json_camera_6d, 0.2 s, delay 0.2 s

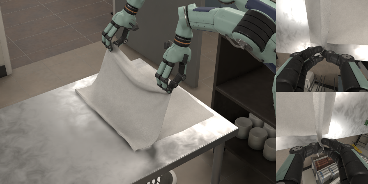R -121 -201 2028, -48 80 37, -70 -9 -71, 0, tips 0 -9 174, 15 6 173, -15 7 174. L 114 -16 1731, -24 88 40, 78 -7 62, 0, tips 0 8 174, 15 -7 174, -15 -5 173. Camera 1191, 0 -82 -57
{"right": {"position": [-0.121, -0.201, 2.028], "rotation": [0.536, 0.596, -0.597, -0.697, -0.086, -0.712], "gripper": 0.000, "thumb": [0.000, -0.009, 0.174], "index": [0.015, 0.006, 0.173], "middle": [-0.015, 0.007, 0.174]}, "left": {"position": [0.114, -0.016, 1.731], "rotation": [-0.575, -0.461, 0.675, 0.783, -0.071, 0.619], "gripper": 0.000, "thumb": [0.000, 0.008, 0.174], "index": [0.015, -0.007, 0.174], "middle": [-0.015, -0.005, 0.173]}}

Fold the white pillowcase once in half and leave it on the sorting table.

{"right": {"position": [-0.111, -0.203, 2.033], "rotation": [0.543, 0.586, -0.602, -0.705, -0.071, -0.705], "gripper": 0.000, "thumb": [0.000, 0.000, 0.170], "index": [0.015, -0.002, 0.169], "middle": [-0.015, -0.002, 0.169]}, "left": {"position": [0.121, -0.017, 1.735], "rotation": [-0.575, -0.461, 0.675, 0.783, -0.071, 0.619], "gripper": 0.000, "thumb": [0.000, -0.001, 0.170], "index": [0.015, 0.002, 0.169], "middle": [-0.015, 0.001, 0.170]}}
